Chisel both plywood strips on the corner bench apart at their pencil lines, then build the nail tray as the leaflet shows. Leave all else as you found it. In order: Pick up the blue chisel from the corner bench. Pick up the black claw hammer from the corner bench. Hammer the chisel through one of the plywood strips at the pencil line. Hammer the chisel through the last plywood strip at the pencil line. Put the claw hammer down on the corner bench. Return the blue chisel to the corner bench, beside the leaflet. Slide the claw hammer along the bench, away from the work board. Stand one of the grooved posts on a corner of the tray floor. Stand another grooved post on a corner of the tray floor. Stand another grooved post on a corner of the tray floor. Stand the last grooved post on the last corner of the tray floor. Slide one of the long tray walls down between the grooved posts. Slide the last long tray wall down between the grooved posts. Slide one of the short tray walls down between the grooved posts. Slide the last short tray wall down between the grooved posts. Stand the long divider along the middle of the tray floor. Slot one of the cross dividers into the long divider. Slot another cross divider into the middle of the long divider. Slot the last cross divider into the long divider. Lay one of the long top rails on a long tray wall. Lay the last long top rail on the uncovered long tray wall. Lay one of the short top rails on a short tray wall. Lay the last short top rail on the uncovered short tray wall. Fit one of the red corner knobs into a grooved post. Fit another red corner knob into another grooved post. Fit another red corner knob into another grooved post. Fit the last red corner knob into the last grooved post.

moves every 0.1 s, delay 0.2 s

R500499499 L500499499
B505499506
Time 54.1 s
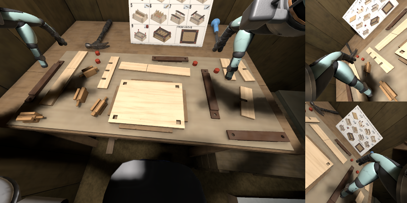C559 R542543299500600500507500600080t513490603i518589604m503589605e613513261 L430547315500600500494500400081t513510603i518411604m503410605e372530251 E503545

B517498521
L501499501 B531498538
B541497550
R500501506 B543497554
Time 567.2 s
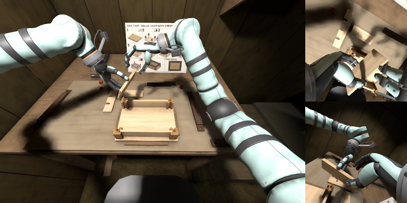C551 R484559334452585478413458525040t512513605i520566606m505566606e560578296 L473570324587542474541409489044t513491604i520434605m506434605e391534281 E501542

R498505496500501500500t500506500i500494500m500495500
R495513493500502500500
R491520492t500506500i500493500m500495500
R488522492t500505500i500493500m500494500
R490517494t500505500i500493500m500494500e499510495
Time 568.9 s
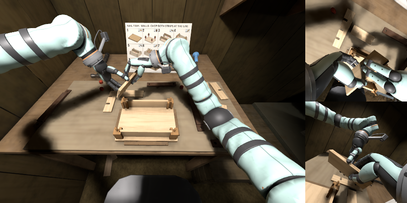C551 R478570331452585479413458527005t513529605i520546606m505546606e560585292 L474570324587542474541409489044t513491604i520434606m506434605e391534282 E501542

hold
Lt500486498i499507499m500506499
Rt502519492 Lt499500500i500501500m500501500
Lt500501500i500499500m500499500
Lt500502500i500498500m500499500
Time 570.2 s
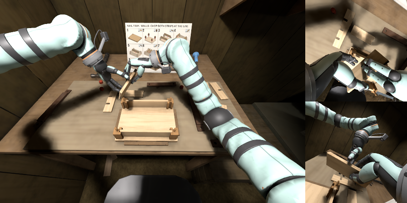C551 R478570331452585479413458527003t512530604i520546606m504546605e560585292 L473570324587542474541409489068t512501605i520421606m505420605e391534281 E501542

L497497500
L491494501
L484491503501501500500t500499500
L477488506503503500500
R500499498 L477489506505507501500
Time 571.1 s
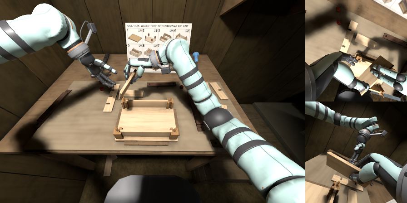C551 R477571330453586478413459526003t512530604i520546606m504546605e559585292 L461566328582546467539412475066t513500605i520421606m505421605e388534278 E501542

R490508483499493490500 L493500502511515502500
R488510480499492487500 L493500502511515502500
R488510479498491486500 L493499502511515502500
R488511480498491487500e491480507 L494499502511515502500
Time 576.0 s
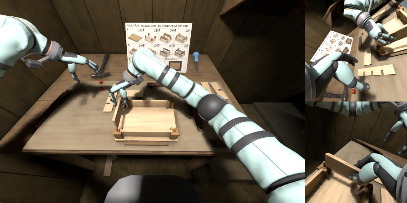C551 R466590312498589455400501507003t512529605i520545606m504546605e551573297 L432571337500600500417500444066t513500605i520421606m505421605e378554267 E501542

R503501499499500500500
R500501499
R499501500
R502500501
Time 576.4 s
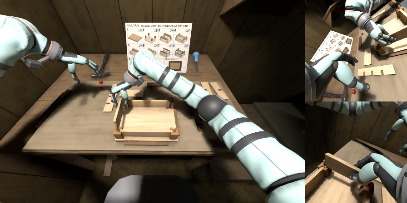C551 R466591312498589454400501507003t512529605i520545606m504546605e551574296 L432571337500600500417500444066t513500605i520421606m505421605e377554267 E501542

R503500501501500500500
R500500500502500500500
R500500499502500500500
R502500498502500500500
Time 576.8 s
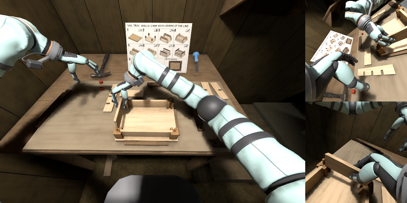C551 R466592313498590456400501507003t512529605i520545606m504546605e550574296 L432571337500600500417500444066t513500605i520421606m505421605e377554267 E501542

R503500498502500500500
R501499498502500500500
R499500498502500500500
R500501497502500500500
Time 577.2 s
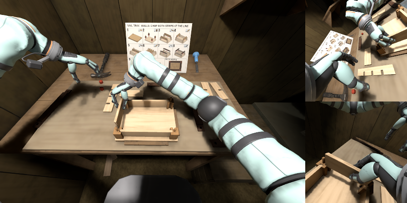C551 R467593313498591458400501507003t512529605i520545606m504546605e551575296 L432571337500600500417500444066t513500605i520421606m505421605e377554268 E501542

R502501497502500501500
R502500498
hold
hold
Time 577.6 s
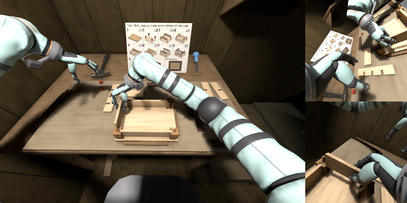C551 R467594312497592460400500507003t512529605i520545606m504546605e552576296 L432571337500600500417500444066t513500605i520421606m505421605e377554267 E501542

R501506499
R501515499
R502519499501500500500
R502518499
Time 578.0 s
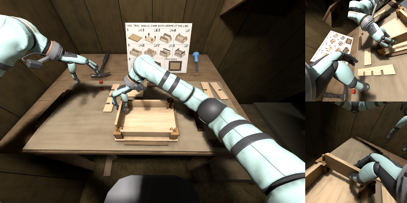C551 R467598312498592460400500507003t512529605i520545606m504546605e552578295 L432571337500600500417500444066t513500605i520421606m505421605e378554268 E501542

R501512499
R501507499
Rt505520492i497487494m501492496
hold
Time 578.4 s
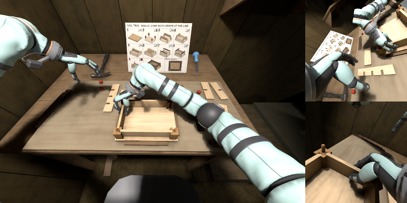C551 R467603313497592461400500507003t512529605i520545606m504546605e552581294 L432571337500600500417500444066t513500605i520421606m505421605e377554267 E501542

hold
hold
hold
hold
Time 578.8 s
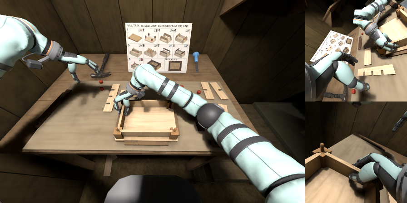C551 R467604313498592461400500508003t514529605i524544606m506546605e552581294 L432571337500600500417500444066t513500605i520421606m505421605e378554267 E501542

Rt501511497i496493498m499497499
Rt500499500i500499500m500499500
Ri500501500m500501500
Rt500499500i501503500m500502500
Rt500499500m500503500
Rt500498500i500503500m500503500
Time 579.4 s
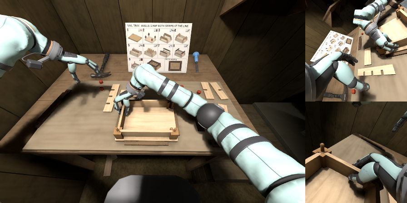C551 R467604313498592461400500507008t513527605i525546606m506548605e552581294 L432571337500600500417500444066t513500605i520421606m505421605e378554267 E501542

Rt500492500i500511500m500508500
Rt500494500i499511500m500508500
Rt500497499i497508499m499506500
Ri497502499
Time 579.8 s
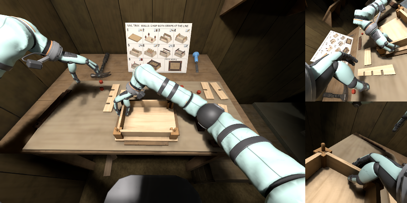C551 R467604313498592461400500507022t513521605i524556606m506555605e552582294 L432571337500600500417500444066t513500605i520421606m505421605e377554268 E501542

Ri497500500
Rt499501500i498500500
hold
hold
R501496498 L503500500500499500500
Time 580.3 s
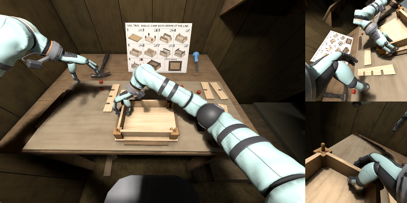C551 R467604313498592461400500507022t513522605i520557605m505556605e552582294 L432571337500600500417500444066t513500605i520421606m505421605e377554268 E501542

R501491498 L506503501500497500500
R501483499 L512508503501492500500
R501473499 L518514506501487500500
R505469499501501500500 L523518508500484500500
R512469499501502500500 L526520509500482500500
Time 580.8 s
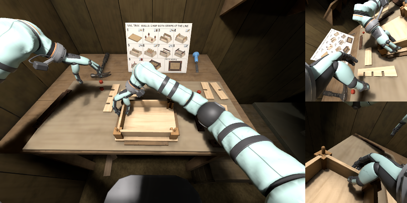C551 R467597312498592461400501507022t512522605i520557605m505556605e552578295 L437576339500600501424500434066t513500605i520421606m505421605e379556269 E501542

R523473500502503499500 L527521510501481499500
R537481501504505498500e532495502 L527521510501481499500
R546486501505507498500e541500498 L527521509500481500500
R551489501505508498500 L527521509500481500500
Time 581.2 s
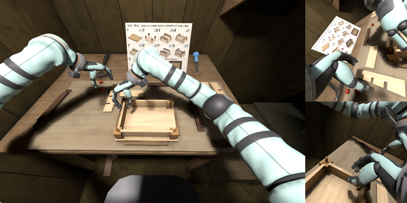C551 R476586313497594465401502513022t512522605i520557605m505556605e562573297 L448586344501600500446501416066t513500605i520421606m505421605e384560275 E501542

R552490502505508498500 L527520510501481500500
R552490502505508498500 L527521510501481500500
R552490501505508497500 L526521509501481500500
R552490501505508497500e543495483 L524520509501482501500
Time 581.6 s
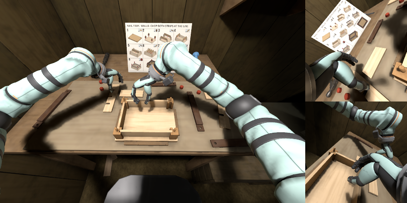C551 R495583314495596473403502524022t512522605i520557605m505556605e583571294 L458594348501600500468500405066t513500605i520421606m505421605e392565283 E501542

R552490502506508497500e541496480 L521516507501485501500
R552491502506509497500e540494478 L514510504501490500500
R552491502505509497500 L508505502501494500500
R552490501505508498500
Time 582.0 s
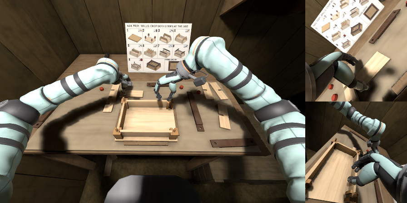C551 R518579315496598483407502537022t512522605i520557605m505556605e601569285 L467603352500600501492501400066t513500605i520421606m505421605e402569289 E501542

R551490501505508498500
R551490502506508497500e530493470
R550491502505508497500e526494470
R548491502505508497500e523493470
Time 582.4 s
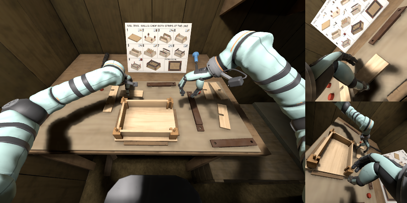C551 R543574317497600493413501550022t512522605i520557605m505556605e617565271 L468604352500600501496501400066t513500605i520421606m505421605e403570290 E501542

R540492502504507498500e517494475
R527494501503504498500
R515497500502502498500
hold
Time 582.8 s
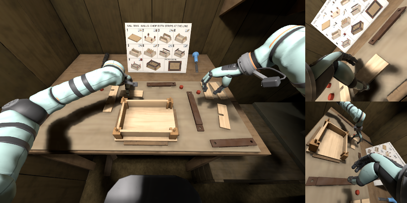C550 R559572318499600499418500558022t512522605i520557605m505556605e625562260 L468604353500600501495501400066t513500605i520421606m505421605e403570290 E501542

hold
hold
hold
hold
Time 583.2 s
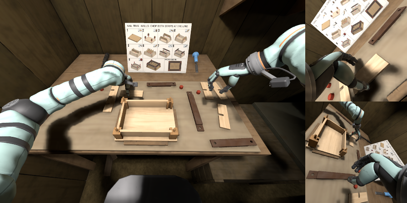C551 R562572318500600500419500559022t512522605i520557605m505556605e625562259 L468604353500600501495501400066t513500605i520421606m505421605e403570290 E501542

hold
R499498499 L498499499
R498498499
hold
L499498499
hold
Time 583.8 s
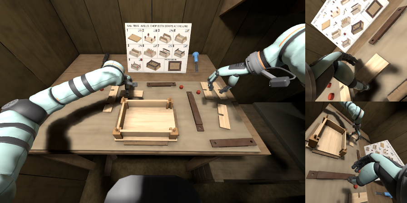C551 R561572318500600500419500559022t512522605i520557605m505556605e625562259 L468604353500600501496501400066t513500605i520421606m505421605e403570290 E501542

hold
L498508499499500500500
L496516499
L497516500
L498512499
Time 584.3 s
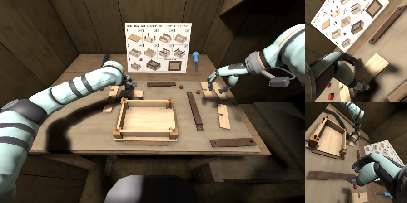C550 R561572318500600500419500559022t512522605i520557605m505556605e625562259 L467607353500600500495500400066t513500605i520421606m505421605e403572289 E501542

L499506499
hold
hold
hold
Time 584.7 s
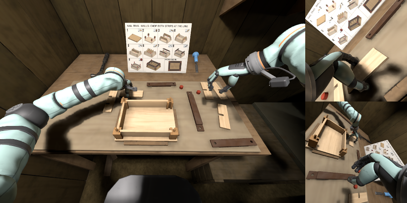C550 R561572318500600500419500559022t512522605i520557605m505556605e625562260 L467611353500600501496501400066t513500605i520421606m505421605e403574289 E501542

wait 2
Lt500495500i500503500m500505500
hold
Lt500495500i500503500
Lt500495500i500503500m500505500
Lt500495500i500503500m500505500
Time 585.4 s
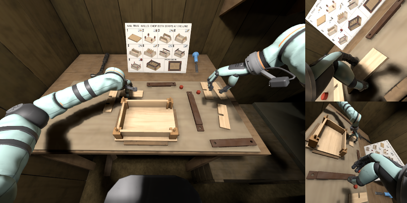C551 R561572318500600500419500559022t512522605i520557605m505556605e625562259 L467611353500600501496501400059t513496605i520424606m505424605e403574289 E501542

Li500503500m500505500
Lt500496500i500503500m500505500
Lt500496500i500503500m500505500
Lt500496500i500503500m500505500
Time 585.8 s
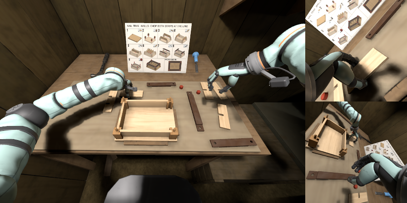C550 R561572318500600500419500559022t512522605i520557605m505556605e625562259 L467611353500600501495501400052t513491605i520427606m505428605e403574289 E501542

Lt500501500i500503500m501500500
Li500504500
Lm500499500
Li500504500
Li500504500
Li500499500
Lt500490499i499504499m500505499
Lt501481498i499508499m500509499
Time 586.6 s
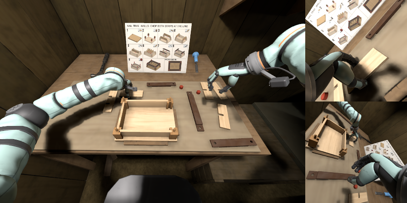C550 R561572318500600500419500559022t512522605i520557605m505556605e625562259 L467611353500600501496501400049t513492605i520431606m505429605e403574289 E501542

Lt501474495i499513498m500512497
Lm500511498
Lt502474494i499513498m500513497
Rt500495500i500505500m500506500 L499495499
Rt500491500i500509500m500509500 L499488499
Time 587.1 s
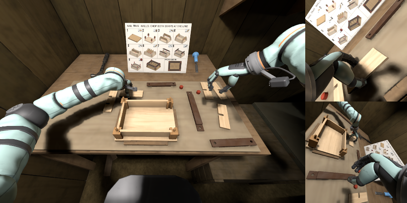C550 R561572318500600500419500559022t512522605i520557605m505557605e625562260 L467611353500600500496500400044t513489604i520432605m506432605e403573289 E501542

L502478498499499499500
L506469496497497498500
L510466493494494496500
L515469491490491495500
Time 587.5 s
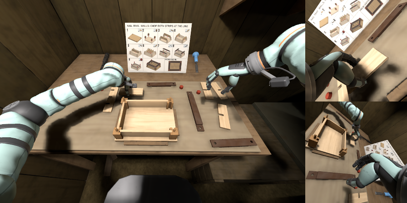C551 R561572318500600500419500559038t512514605i520565605m505565605e625562259 L468603352502600498498498400044t513489604i520432605m506432605e403569290 E501542

L519473490488489494500
L521474489487488493500
L521475488487488493500
L520477488487489493500
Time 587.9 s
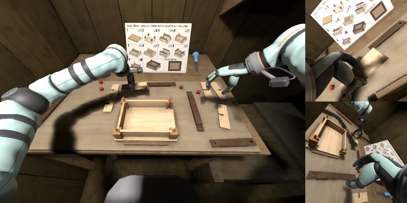C551 R561572318500600500419500559039t512513605i520566605m505565605e625562259 L476591347512598482512481403044t513489604i520432605m506432605e410559296 E501542

L519480488487489493500
L519485488487488493500
L520488488487488492500
L520490488488489493500
